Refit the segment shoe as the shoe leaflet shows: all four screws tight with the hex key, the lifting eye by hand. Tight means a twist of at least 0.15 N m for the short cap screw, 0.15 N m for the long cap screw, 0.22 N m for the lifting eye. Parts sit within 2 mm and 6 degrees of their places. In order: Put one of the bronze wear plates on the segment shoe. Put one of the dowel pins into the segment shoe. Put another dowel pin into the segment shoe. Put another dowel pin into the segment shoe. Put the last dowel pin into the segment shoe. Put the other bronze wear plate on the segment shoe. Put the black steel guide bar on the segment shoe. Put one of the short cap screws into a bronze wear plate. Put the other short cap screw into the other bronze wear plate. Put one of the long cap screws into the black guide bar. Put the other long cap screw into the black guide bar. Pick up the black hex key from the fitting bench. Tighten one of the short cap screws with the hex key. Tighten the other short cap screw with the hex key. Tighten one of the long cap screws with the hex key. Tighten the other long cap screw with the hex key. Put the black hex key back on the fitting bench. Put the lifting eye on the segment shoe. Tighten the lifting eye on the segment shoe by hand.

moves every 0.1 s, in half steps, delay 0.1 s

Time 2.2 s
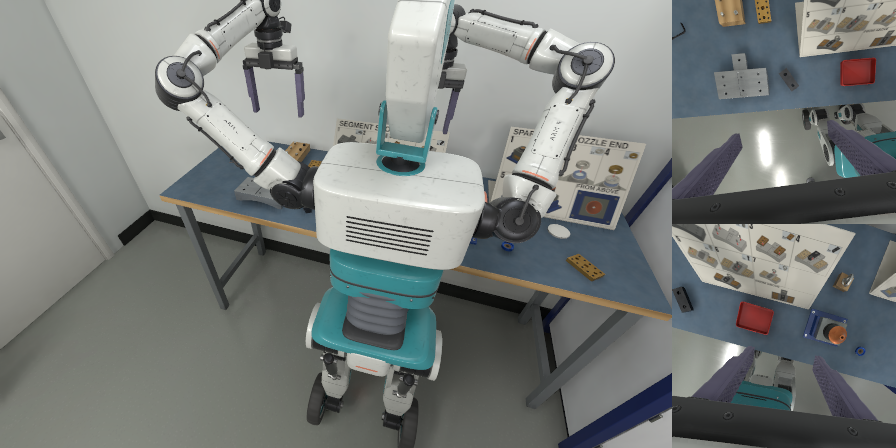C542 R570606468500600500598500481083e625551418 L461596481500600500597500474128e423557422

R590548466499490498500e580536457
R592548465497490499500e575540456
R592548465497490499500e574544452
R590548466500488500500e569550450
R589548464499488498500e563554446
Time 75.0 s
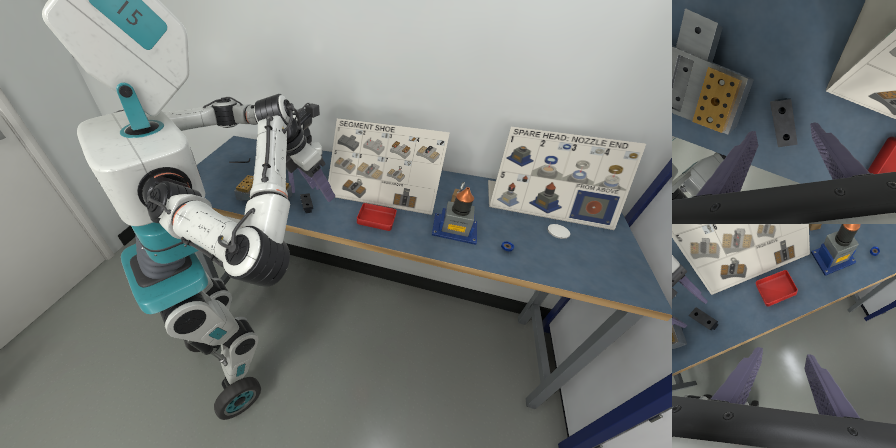C542 R494628427533591526561500421063e470598342 L474677498500600500598500522080e406616529

L502516501
L502532501
L500548500
L499554502e498522499
L499548502501498498500e497518501
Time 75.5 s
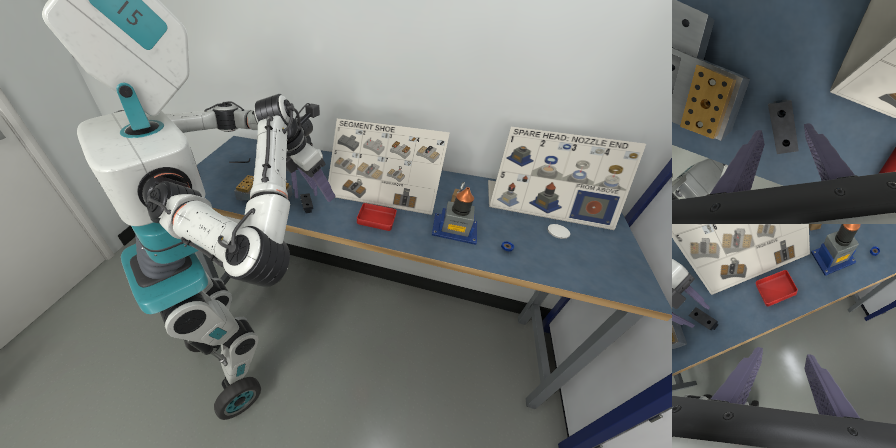C542 R494628427533591526561500421063e470598342 L474685498500600500598501522058e405620529

L500538500e497514501
L500528500500500500500e499516497
L500516500e498510499
L500508500
hold
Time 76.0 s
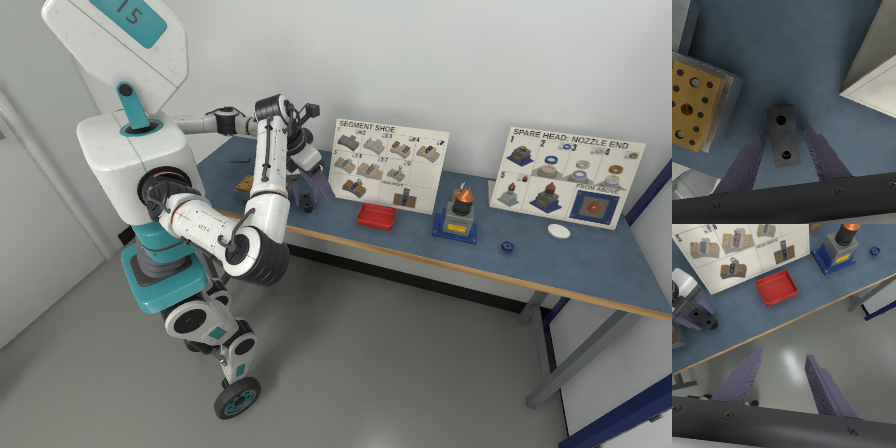C542 R494628427533591526561500421063e470598342 L474693498500600500597500522058e405624528

hold
hold
L500500500500500500460
L500500500500500500460
L500500500500500500460
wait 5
L500500500500500500460
hold
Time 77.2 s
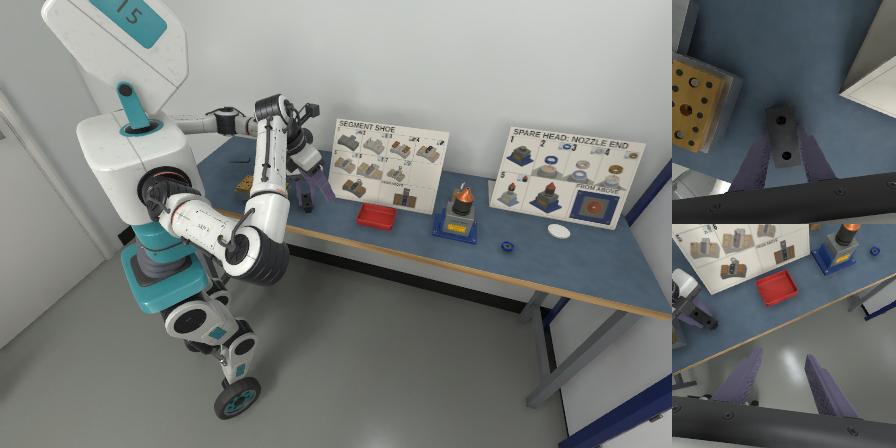C542 R494628427533591526561500421063e470598342 L474693498500600500597500522038e405624528

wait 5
L500490500
L500478500500502500500
L496444502500510500500
L488418504500520500500
L468406510500522500500
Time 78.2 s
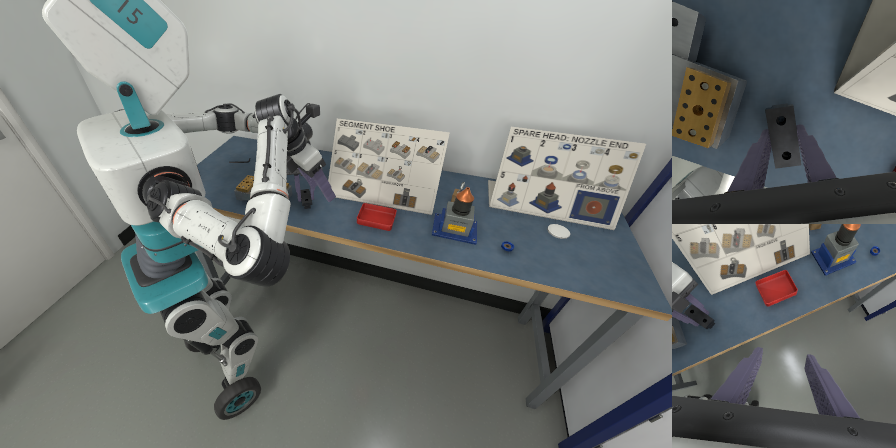C542 R494628427533591526561500421063e470598342 L473685499500600500599500517038e405621529

L446414516500524500500e466458552
L426436525500524500500
L410460531499524502500
L403480534499524502500
L400494532499522502500
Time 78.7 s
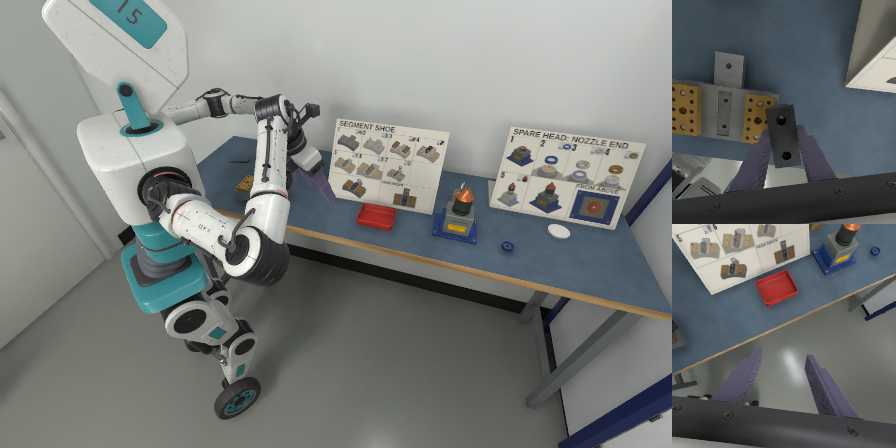C542 R494628427533591526561500421063e470598342 L455668505501600500600499494038e394613544

L400506532501522503500
L406514531501524503500
L429526524499524502500e436512535
L453534515499522502500e457512520
L477524507501514503500
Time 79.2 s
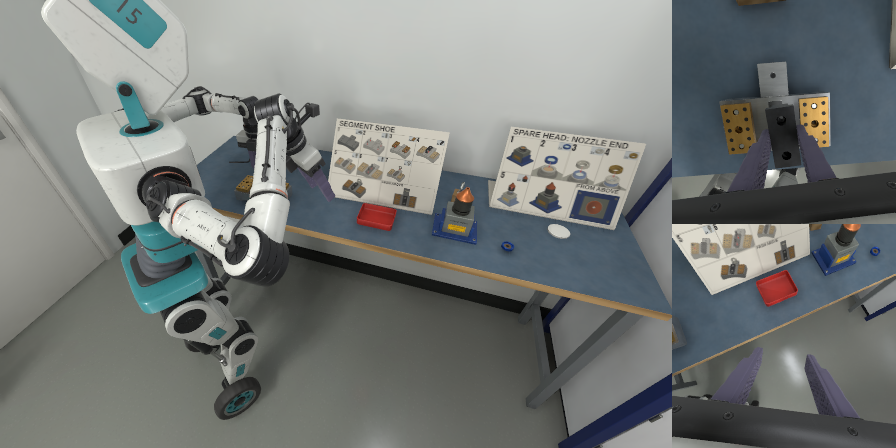C542 R494628427533591526561500421063e470598342 L432673513501600500596499472038e374617558

hold
hold
hold
L498508499
L500520500
